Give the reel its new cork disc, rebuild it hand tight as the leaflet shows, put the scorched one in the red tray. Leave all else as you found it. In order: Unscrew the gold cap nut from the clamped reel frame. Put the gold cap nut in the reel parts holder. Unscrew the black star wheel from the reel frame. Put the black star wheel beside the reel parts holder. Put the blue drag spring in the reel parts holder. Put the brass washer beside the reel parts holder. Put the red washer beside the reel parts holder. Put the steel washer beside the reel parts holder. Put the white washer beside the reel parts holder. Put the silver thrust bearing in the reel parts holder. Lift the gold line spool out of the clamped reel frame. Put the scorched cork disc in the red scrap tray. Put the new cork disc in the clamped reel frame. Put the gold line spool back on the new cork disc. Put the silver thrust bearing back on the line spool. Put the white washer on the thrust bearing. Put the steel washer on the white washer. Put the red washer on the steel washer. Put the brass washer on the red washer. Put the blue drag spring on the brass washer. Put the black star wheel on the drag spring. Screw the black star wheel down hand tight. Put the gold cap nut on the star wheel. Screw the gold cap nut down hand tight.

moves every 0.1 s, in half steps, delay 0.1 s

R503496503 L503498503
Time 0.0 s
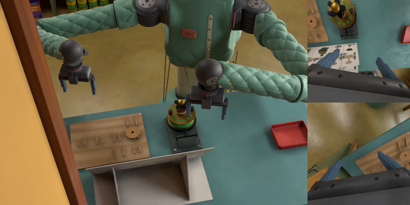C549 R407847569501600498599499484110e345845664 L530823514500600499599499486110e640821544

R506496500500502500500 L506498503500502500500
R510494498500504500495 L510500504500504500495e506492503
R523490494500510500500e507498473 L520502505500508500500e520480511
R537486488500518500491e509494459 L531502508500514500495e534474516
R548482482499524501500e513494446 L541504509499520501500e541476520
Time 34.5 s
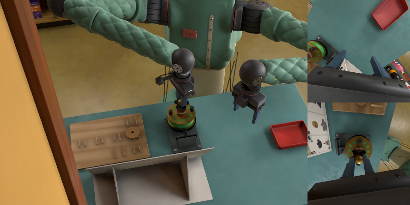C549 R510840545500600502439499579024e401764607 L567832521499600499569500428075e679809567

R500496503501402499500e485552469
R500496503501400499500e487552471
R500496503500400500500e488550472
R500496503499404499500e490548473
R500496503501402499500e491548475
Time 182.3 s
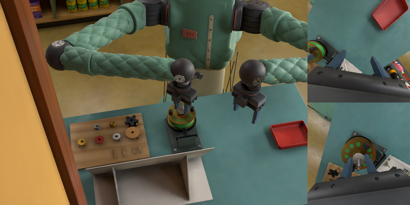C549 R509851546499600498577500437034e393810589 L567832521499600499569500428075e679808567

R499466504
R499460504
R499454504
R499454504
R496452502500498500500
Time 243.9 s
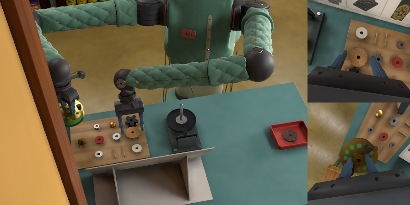C549 R400846544500600498577499436036e348822654 L461873535508589455402500482069e578791546

L503510503
L501504501
L501502501
hold
hold
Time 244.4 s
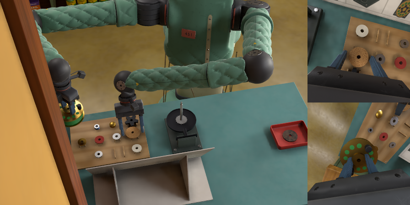C549 R400846544500600498577499436036e348822654 L461875535508589455402500482069e577792546

L503496500499500501496
hold
hold
L503496503500500500496
hold
L501496501500500500496
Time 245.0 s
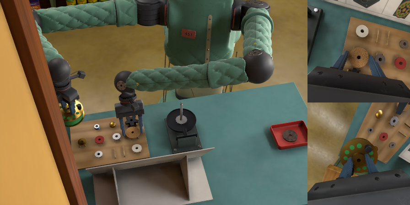C549 R400846544500600498577499436036e348822654 L461875535508589454402499482061e578792546

L501498501
L501498501500500500496
hold
L503496503500500500496
hold
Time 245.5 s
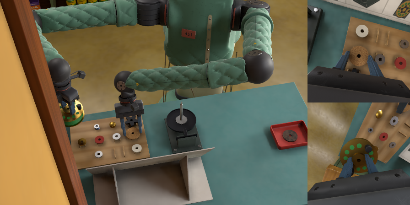C549 R400846544500600498577499436036e348822654 L461875535508589454402499482053e577792546

L501496501
hold
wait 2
L503498503500500500514
hold
L501496501
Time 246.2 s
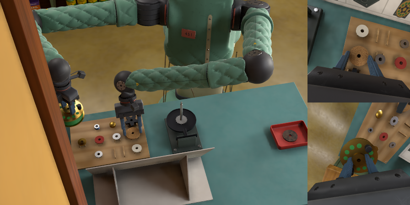C549 R400846544500600498577499436036e348822654 L461875535508589455402500482067e577792546

hold
L503496500e492504500
L504498496
L504498493
L504498493
